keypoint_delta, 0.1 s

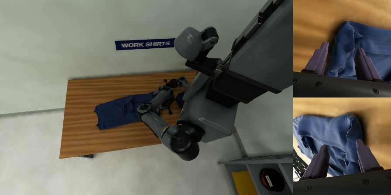R 195 1211 642, -67 72 -17, 70 69 18, 54. L 223 1185 462, -17 99 -4, -95 -17 -25, 53. Base. Camera 1271, 7 89 44, 100 -8 0

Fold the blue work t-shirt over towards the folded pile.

R504491502502502500503501501 L498486500501501502502499499 B500500500
